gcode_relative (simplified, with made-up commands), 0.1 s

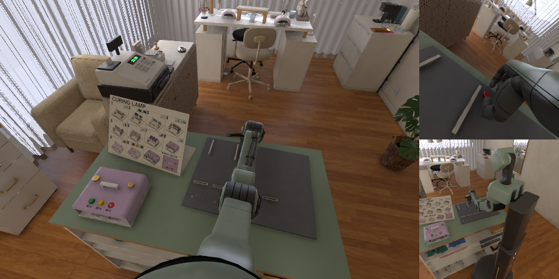R 791 -309 24, 0 0 -100, 93 -36 0, 17, tips 22 31 129, 23 81 130, 7 52 89, -13 49 80. Base. Camera 110 -14 816, 69 -11 -72, -16 -99 0

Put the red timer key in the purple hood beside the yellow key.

G91 G1 X0.0 Y0.2 Z-2.0 A0.0 B0.0 C0.0 S16.4
